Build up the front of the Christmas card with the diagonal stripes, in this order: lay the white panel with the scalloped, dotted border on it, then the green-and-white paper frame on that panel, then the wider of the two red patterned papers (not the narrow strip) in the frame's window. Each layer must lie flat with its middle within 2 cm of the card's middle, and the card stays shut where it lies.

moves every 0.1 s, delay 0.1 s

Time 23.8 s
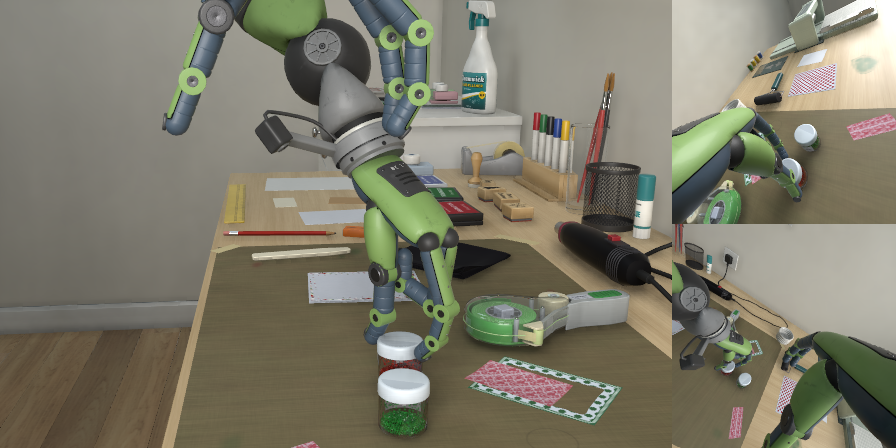C514 R492512366500600500600500509118t515472641i523610644m506610644e398422304 L513563397498600502429497570024t516487647i515433644m506463567e434447452

Lt500492501i501508498
Lt500490501i501509498
Li500510497
hold
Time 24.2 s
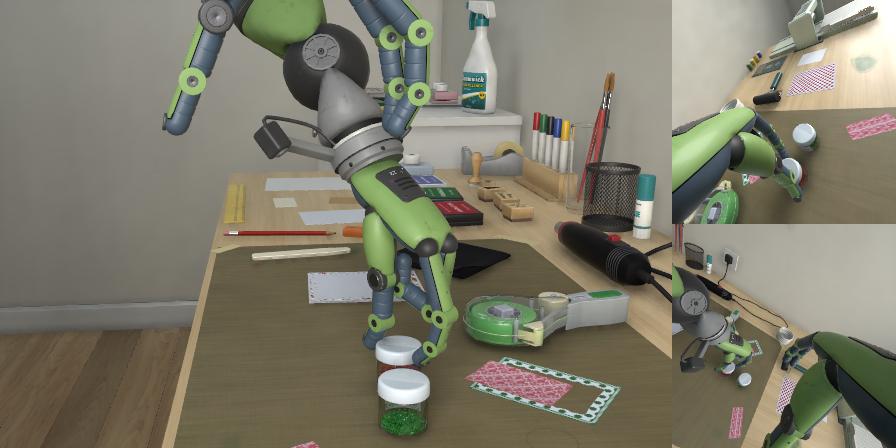C514 R492512366500600500600500509118t515472641i523610644m506610644e398422304 L513564397498600502429497570024t516488647i516433644m506463567e434447452

Lt500492501i500508498
Lt500497500i501503499
L499499501t500501500i501499500m500500499
L499494501t500501500i501499500m500500499
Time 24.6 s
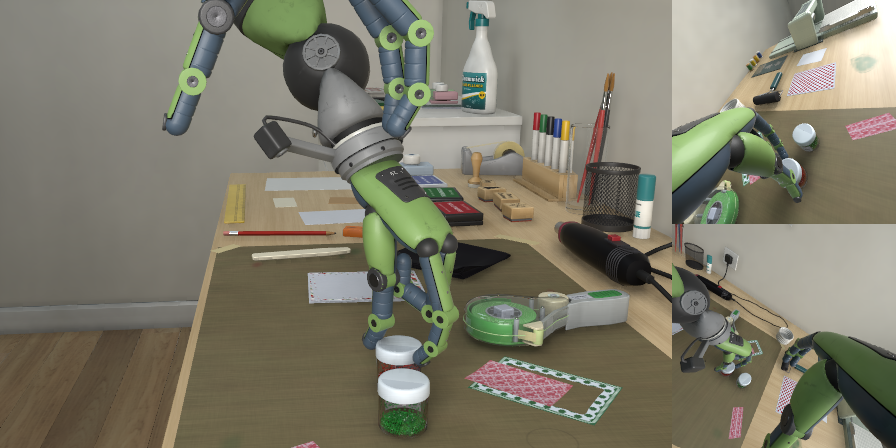C514 R492512366500600500600500509118t515472641i523610644m506610644e398422304 L513564397498600502429497570025t516488647i515433643m506463567e434447452

L499487501t500502500i500498500m500501500
R499499500 L504477500t500502500i500498500m500500501
L512471499t500504499i500495500m500500501
L527480498499501499500t499510498i500489500m500502506
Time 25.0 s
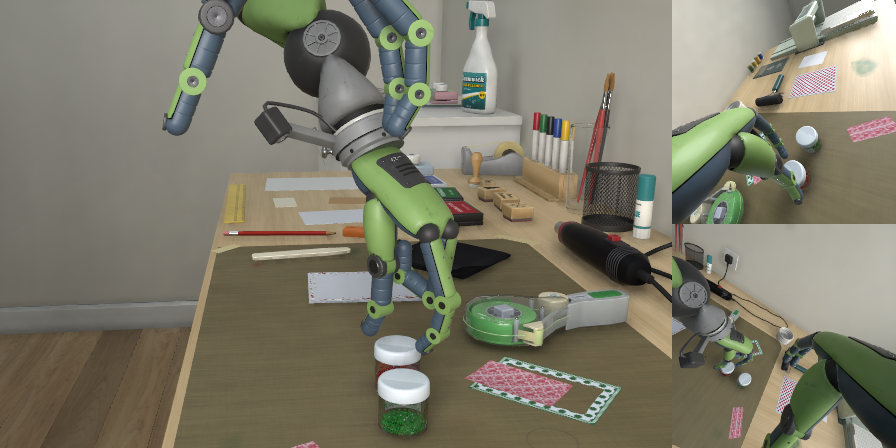C514 R492512366500600500600500509118t515472641i523610644m506610644e398422304 L514560397498600502429497570029t516491646i516430644m506464568e433446452

L543496498499502499500t499515497i499485500m500501506
L555510499498503498500t499516497i499483500m500502509e534538493
L561516498498503498500t500510498m500501507e538547491
L557516499t500505499m500501506
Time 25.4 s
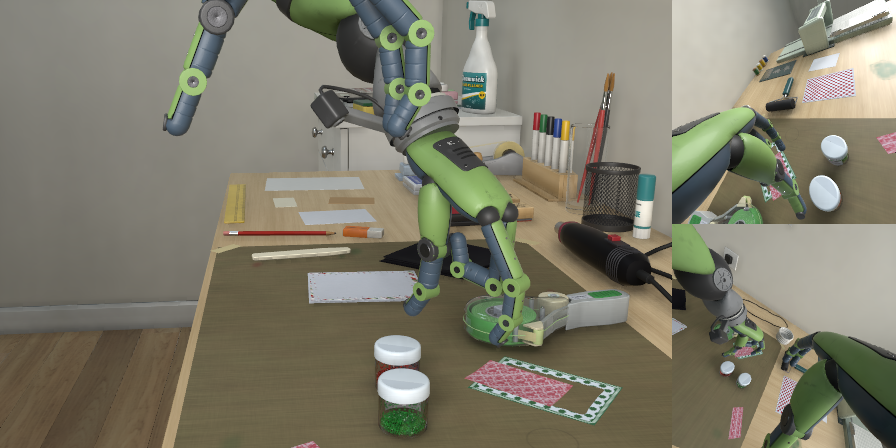C514 R492512366500600500600500509118t515472641i523610644m506610644e398422304 L528558396499600501431498572052t515506644i515412644m506466576e438451450

L549514499498502498500
L533510499m500500502
L518505500
hold
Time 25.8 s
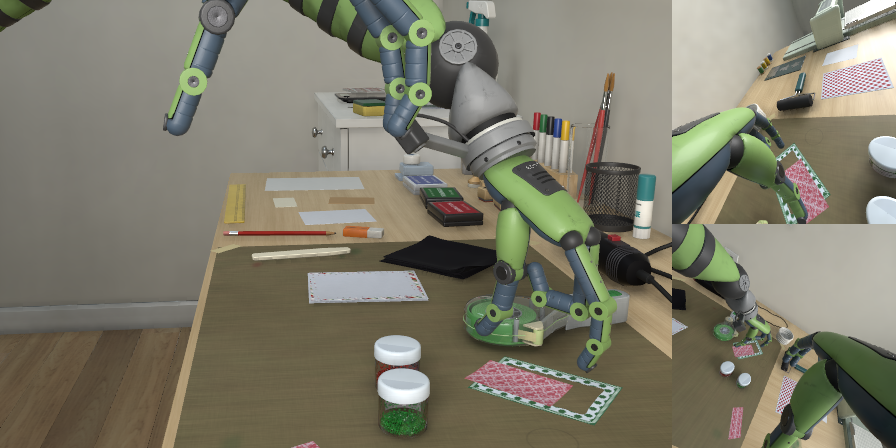C514 R492512366500600500600500509118t515472641i523610644m506610644e398422304 L543563396500600499432500574056t515509643i515409644m506466581e448465448

hold
hold
hold
L499510500
L499520500
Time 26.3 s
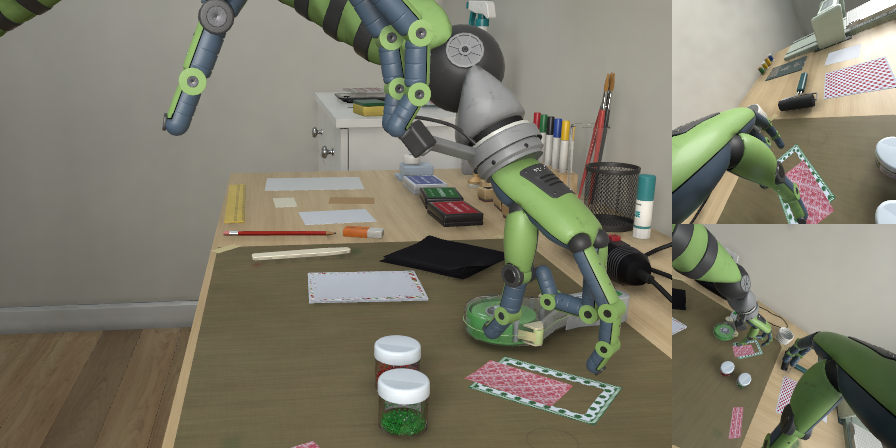C514 R492512366500600500600500509118t515472641i523610644m506610644e398422304 L544563395500600499432501574056t515509643i515409644m506466581e449466447

L499526500
L499522500
L499514500
L498507501
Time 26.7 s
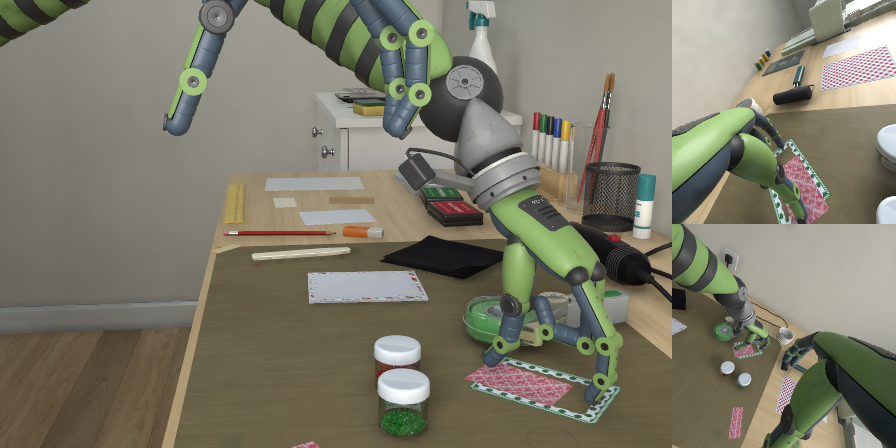C514 R492512366500600500600500509118t515472641i523610644m506610644e398422304 L544571395500600499432501574056t515509643i515409644m506466581e451470448

L489502504500501500500
L479501509500503500500
L467501516500506500500
L459501523500508500500
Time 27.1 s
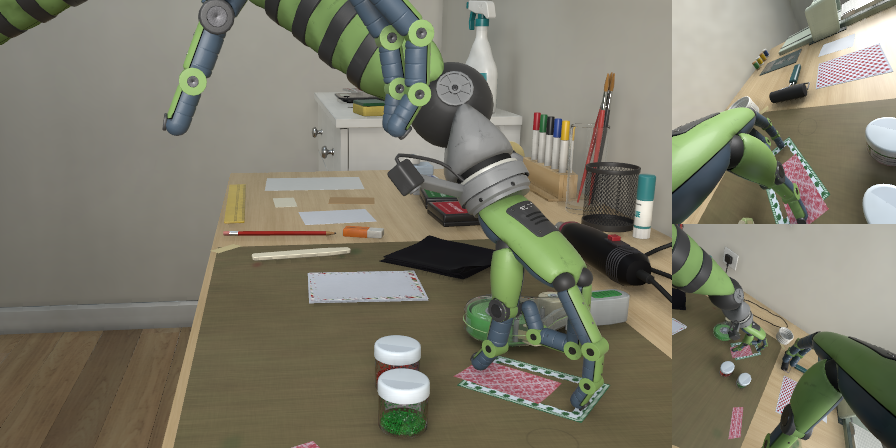C514 R492512366500600500600500509118t515472641i523610644m506610644e398422304 L540572397500600499433501575056t515509643i515409644m506466581e450469449

L455501530500509500500
L454501533500508500500
L455501535500504500500
L455501535499498500500
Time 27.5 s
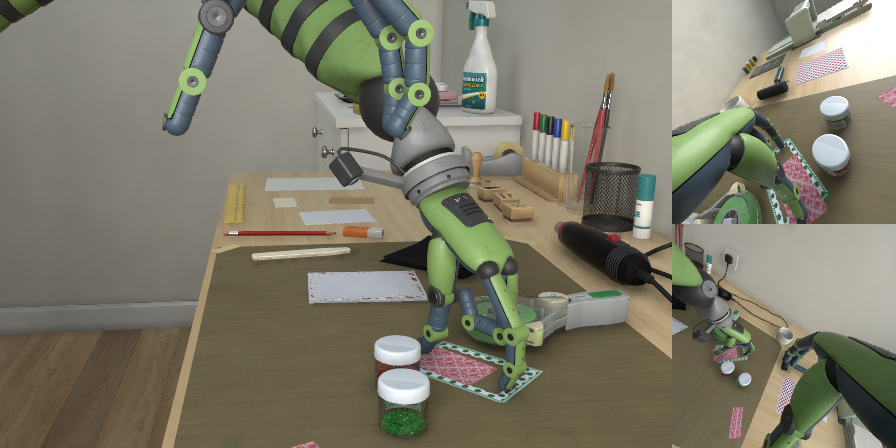C514 R492512366500600500600500509118t515472641i523610644m506610644e398422304 L527572406501600500440501580056t515509643i515409644m506466581e445463461

L455501533499490500500
L454501530499484500500
L452501524500479501500
L451501518500477501500
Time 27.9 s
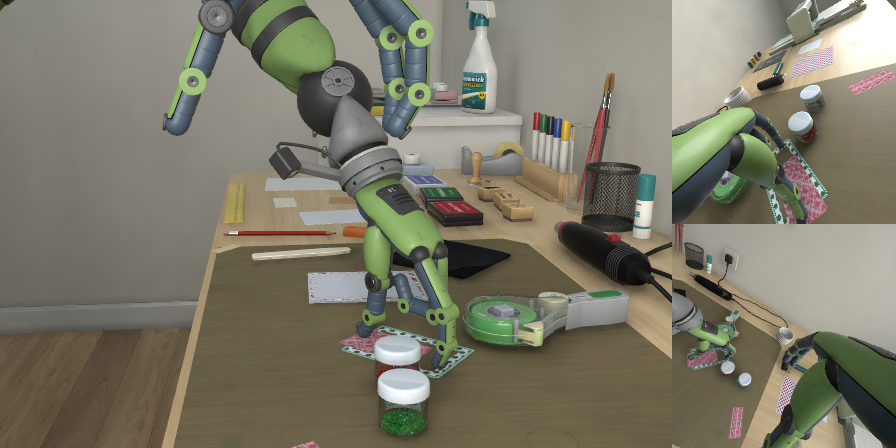C514 R492512366500600500600500509118t515472641i523610644m506610644e398422304 L513572416501600499432501574057t515509643i515409644m506466581e436455472

L448501510500475500500
L447501506500475500500
L449501502500478500500
L455499501500481500500
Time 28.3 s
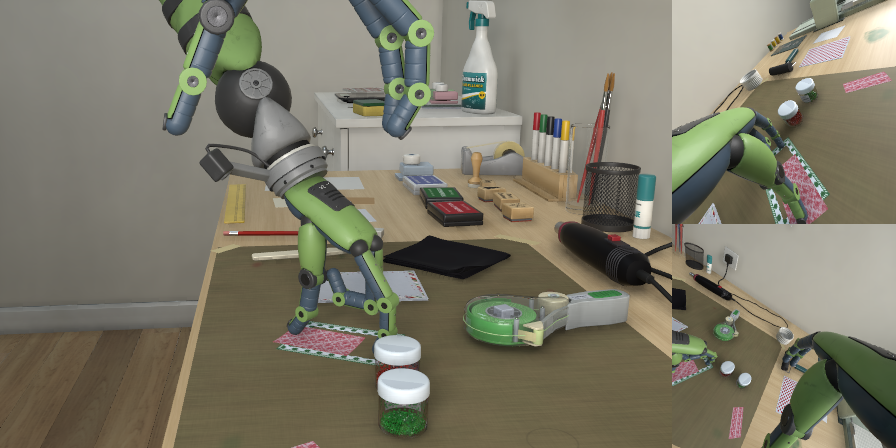C514 R492512366500600500600500509118t515472641i523610644m506610644e398422304 L498572420501600499415501553057t515509643i515409644m506466581e427444470

L469491500500487500500
L482483500
L493483500
L497488500
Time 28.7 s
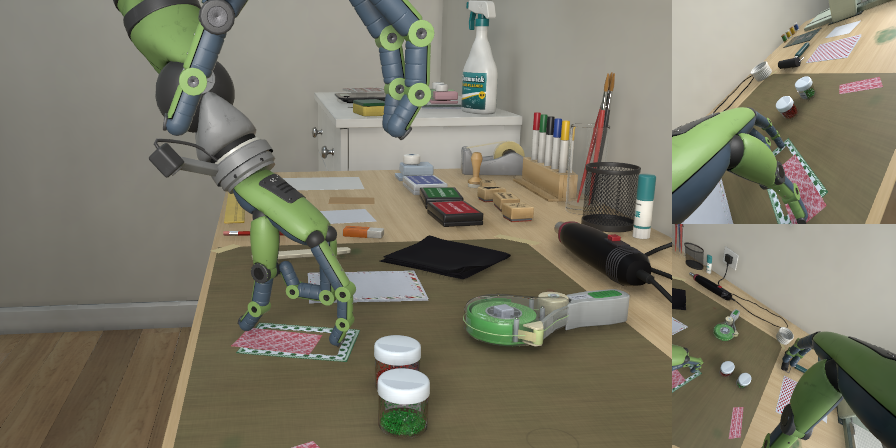C514 R492512366500600500600500509118t515472641i523610644m506610644e398422304 L488569420501600499409501541056t515509643i515409644m506466581e420437465

hold
hold
hold
hold
R499508504501498495500 L500499500501506498500t500495501i500506500
